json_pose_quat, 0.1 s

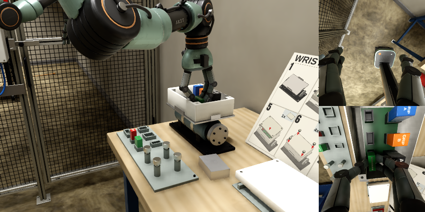R 438 -406 138, 7 -3 -100, 87 -48 8, 12, tips 0 -15 145, 12 14 147, -12 14 147. L 547 296 243, 0 0 -100, 0 -100 0, 126, tips 0 75 145, 12 -74 147, -12 -74 147. Base. Camera -212 -764 384, 74 57 -34, 61 -80 -1
{"right": {"position": [0.438, -0.406, 0.138], "rotation": [0.032, 0.861, 0.507, 0.024], "gripper": 0.012, "thumb": [0.000, -0.015, 0.145], "index": [0.012, 0.014, 0.147], "middle": [-0.012, 0.014, 0.147]}, "left": {"position": [0.547, 0.296, 0.243], "rotation": [0.000, -1.000, 0.000, 0.000], "gripper": 0.126, "thumb": [0.000, 0.075, 0.145], "index": [0.012, -0.074, 0.147], "middle": [-0.012, -0.074, 0.147]}, "base": [0.000, 0.000, 0.000]}

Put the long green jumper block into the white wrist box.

{"right": {"position": [0.438, -0.404, 0.138], "rotation": [0.031, 0.861, 0.507, 0.023], "gripper": 0.014, "index": [0.012, 0.015, 0.146], "middle": [-0.012, 0.015, 0.146]}, "left": {"position": [0.547, 0.297, 0.242], "rotation": [-0.001, -1.000, 0.000, 0.000]}}
